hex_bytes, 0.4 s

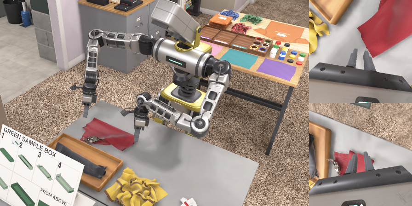R -316 1073 1330, -15 95 -26, -7 25 97, 20. L -39 1074 1159, -15 96 -25, -6 25 97, 20. Base. Camera 1952, 3 59 80, 100 -5 0

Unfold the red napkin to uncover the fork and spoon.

83778981970572A4C4D0D89978E82A70072C4DBD1B800800800
